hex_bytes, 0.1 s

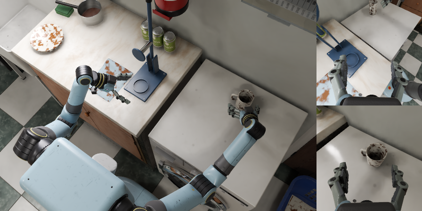R 311 1317 594, 1 67 74, 100 -2 1, 104. L -216 1223 652, 71 70 4, 6 1 -100, 104. Camera 1432, -6 90 42, 100 7 0

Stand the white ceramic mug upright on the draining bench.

7FD8318527A386886C000800800800800800800000
